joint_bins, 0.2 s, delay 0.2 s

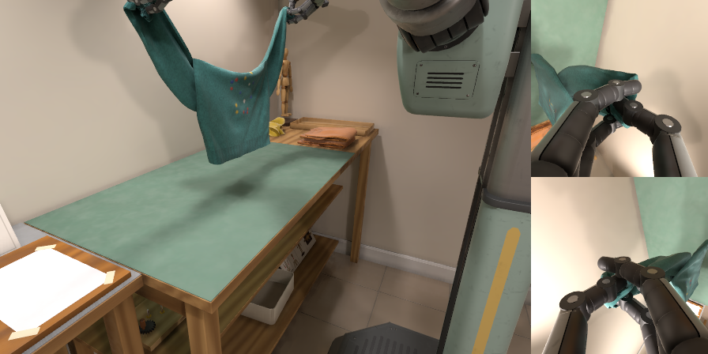R joints 151 71 -112 115 -71 11 -32, 569 -323 1318, 71 24 -66, -71 24 -67, 0, tips 0 1 140, 23 -14 139, 0 14 151, -23 -13 140. L joints 150 72 -113 116 -69 10 -31, 568 324 1302, 71 -24 -67, 71 24 66, 0, tips 0 0 139, 23 14 139, 0 -15 150, -23 10 140. Torso joints 753. Base. Camera 34 819 1207, 46 -81 -36, -87 -49 -1

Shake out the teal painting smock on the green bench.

124 125 127 123 132 125 125 0 128 128 128 128 128 128 128 128 128 128 128 128 123 125 127 124 133 125 125 0 128 128 128 128 128 128 128 128 128 128 128 128 128 128 128 128
